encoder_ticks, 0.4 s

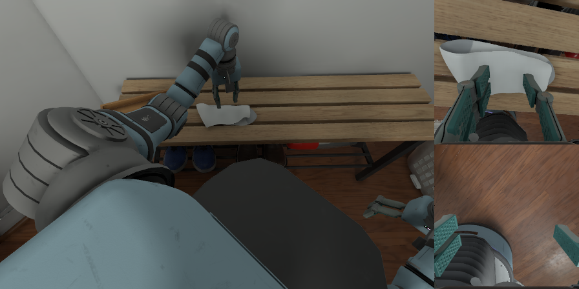R joints 32 0 83 0 -115 0, 454 -212 490, 0 0 -100, 0 -100 0, 120. L joints 34 27 81 27 -112 50, 457 370 532, 7 -3 -100, 80 -59 7, 46. Torso joints 12. Camera 81 48 1078, 36 35 -86, 69 -72 -1
2411,2048,2995,2048,744,2048,120,2438,2360,2972,2359,772,2619,46,12

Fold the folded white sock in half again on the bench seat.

2411,2048,2995,2047,744,2048,120,2262,2535,3098,2579,895,2804,43,12
